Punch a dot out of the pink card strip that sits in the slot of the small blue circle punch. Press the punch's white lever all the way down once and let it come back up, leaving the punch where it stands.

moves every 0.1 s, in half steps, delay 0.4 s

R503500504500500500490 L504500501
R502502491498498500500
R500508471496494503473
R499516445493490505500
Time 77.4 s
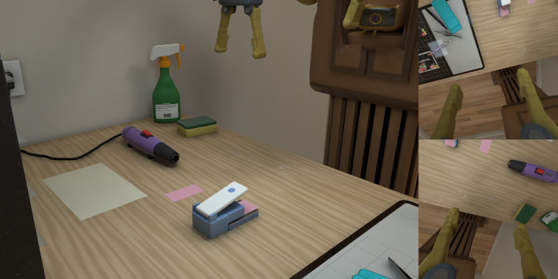C520 R517527454500600500435500576100e547418504 L567510397500600500435500576100e628413428

R497522423491484508471 L503498504
R497530403487480509500
R494536389485478509466
R494542379484476511500
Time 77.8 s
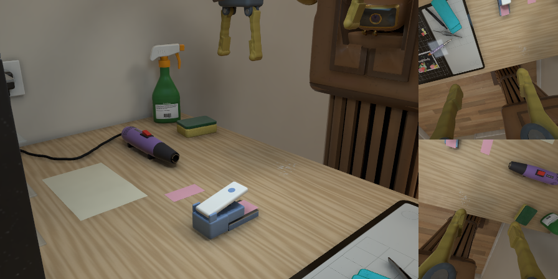C520 R516528450499600499433500575072e547420502 L567510397500600500435500576100e628413428

R495546373484476511469
R495550373484474511500
R495552373482474512482 L502498502
R496554374482474512500
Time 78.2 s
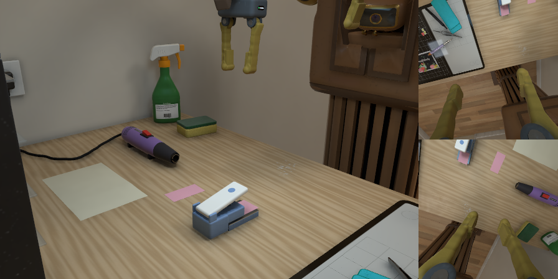C520 R515534434495600492425501567028e545426492 L567510397500600500435500576100e628413428

R496558376482474512500e463620426
R497558382484476511500e460626432
R497558393484476511500
R497552411486480511500
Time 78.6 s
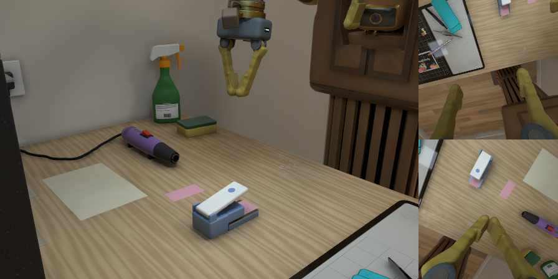C520 R514542413491598483417502555000e543438480 L567510397500600500435500576100e628413428

R501546431487484509500e470612461
R501532453491488506500e473592475
R501518475493494504500e473570485
hold
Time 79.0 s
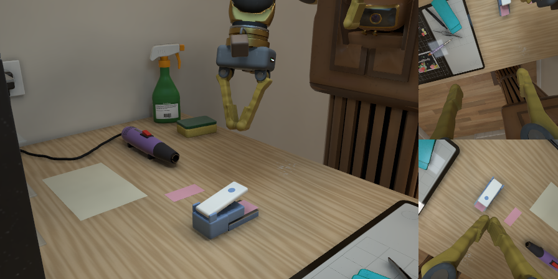C520 R513551397489596475411501545000e541449472 L567510397500600500435500576100e628413428

hold
R505498503
hold
R505502503
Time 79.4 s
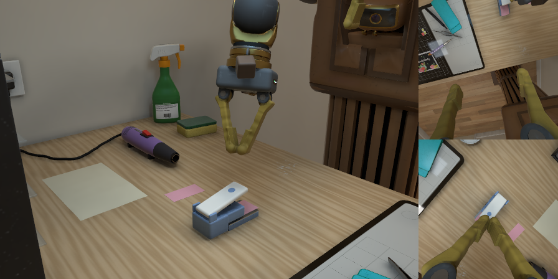C520 R512556389487595470408500540000e538459468 L567510397500600500435500576100e628413428

R502516500
R501534496
R499552494
R501562494
R502560498
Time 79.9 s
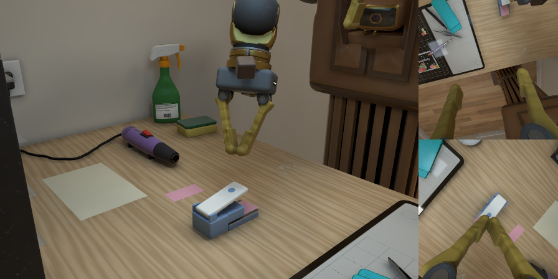C520 R512556389487594470408500540000e538460468 L567510397500600500435500576100e628413428

R504554501
R505546505
R507540507
R509536506
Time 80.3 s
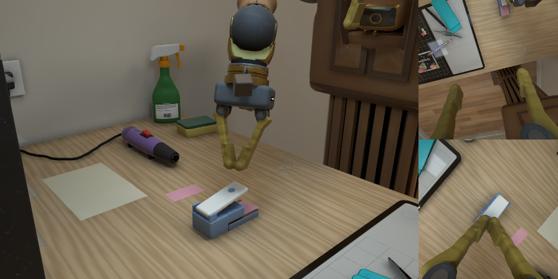C520 R512563388487595470408500540000e538466466 L567510397500600500435500576100e628413428

R507536505
R507534505e484572499
R507538505e480578500
R507540505
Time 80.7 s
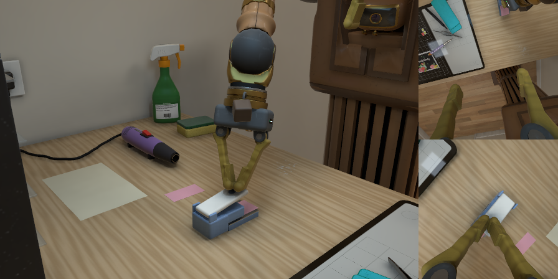C520 R512572387487594470408500540000e538473464 L567510397500600500435500576100e628412428

hold
hold
R502502500500500500500 L499502496
hold
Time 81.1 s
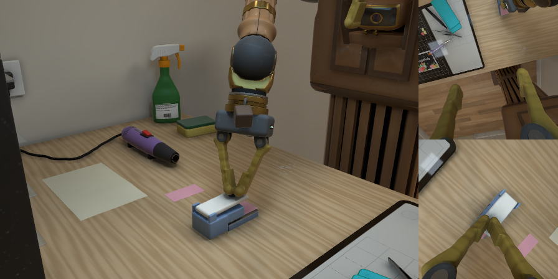C520 R512573387486594469408500540000e537474465 L568510398500600500435500576100e628413428

L500502498
hold
hold
hold
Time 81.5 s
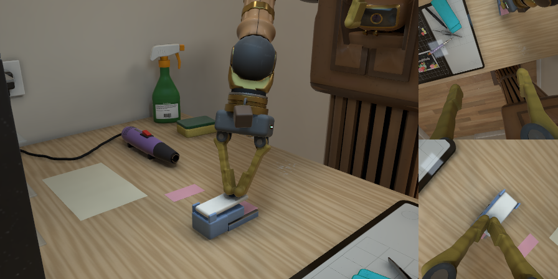C520 R512573387487594469408500540000e536474465 L567510398500600500435500576100e628413428

R507500505
R507498505
R507496505
R507496505
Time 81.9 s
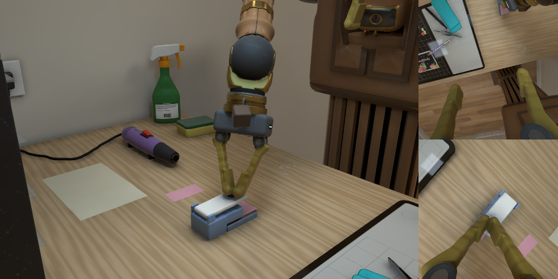C520 R511573387487594469408500540000e536474465 L567510397500600500435500576100e628413428

R507496505
hold
hold
R509512506
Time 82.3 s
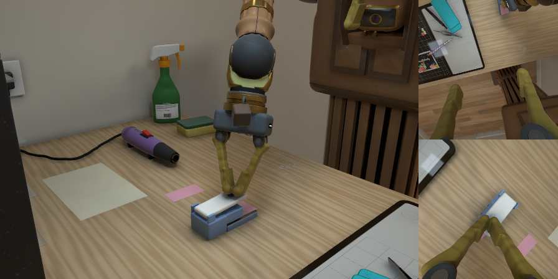C520 R511572387487594469408500540000e536473465 L567510397500600500435500576100e628413428

R510522508
R510530510
R510530510
hold
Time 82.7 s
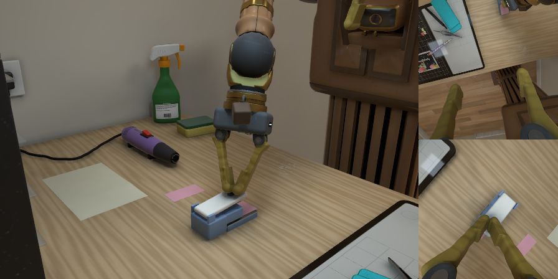C520 R511572387487594469408500540000e536473465 L567510397500600500435500576100e628413428

R510530510
hold
hold
R507516507506498499500
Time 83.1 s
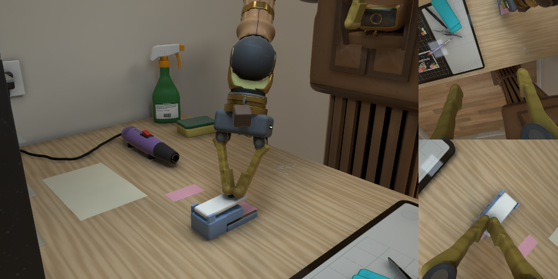C520 R511573387486594467408500540000e536474465 L567510397500600500435500576100e628413428

R505502505
R502486502
R502466498
R502442500
R505422505500500500540
R512404520
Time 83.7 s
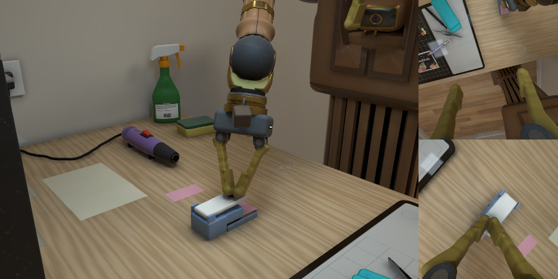C520 R511573387487594470408500539000e536474465 L567511397500600500435500576100e628413428

R517390535500500500540
R527386556500500500540
R534392571500500500540
R535412575500500500540
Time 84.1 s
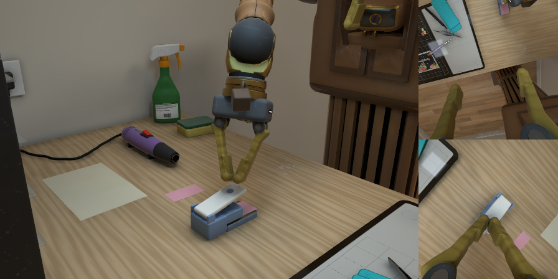C520 R511563387487595470408500539016e536466467 L567511397500600500435500576100e628413428

R534432569500500500531
R524458548
R515478526
hold
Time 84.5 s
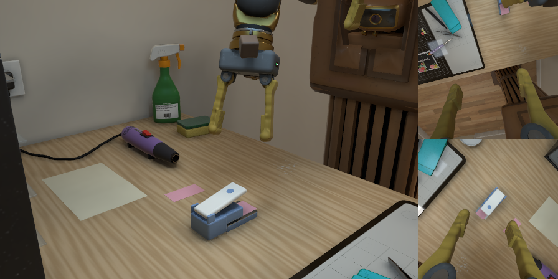C520 R515546396486594470408500540089e539447475 L567511397500600500435500576100e628413428

hold
hold
hold
hold
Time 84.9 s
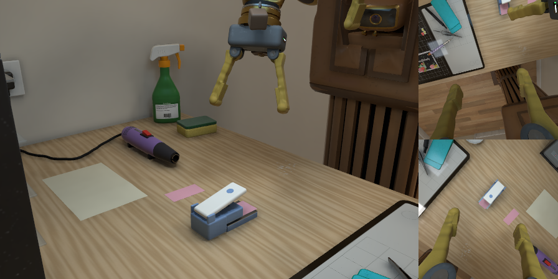C520 R517541402487594470408500540100e541440479 L567511397500600500435500576100e628413428

R505496503
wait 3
R505498503
hold
hold
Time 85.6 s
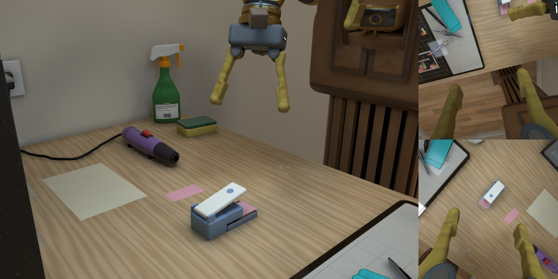C520 R517541402487594470408500540100e541440479 L567511397500600500435500576100e628413428

hold
hold
hold
hold
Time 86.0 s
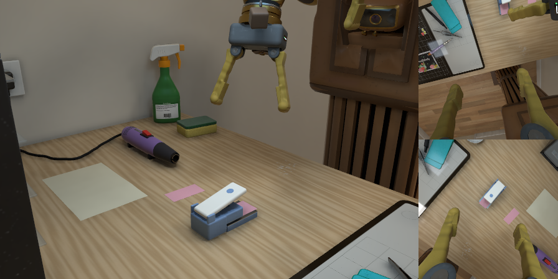C520 R518541402487594470408500540100e542440479 L567511397500600500435500576100e628413428

hold
hold
hold
hold
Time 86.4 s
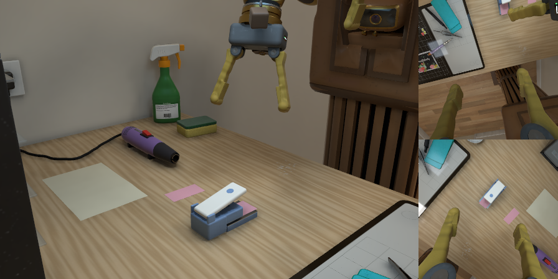C520 R518541402487594470408500540100e542440479 L567511397500600500435500576100e628413428

done
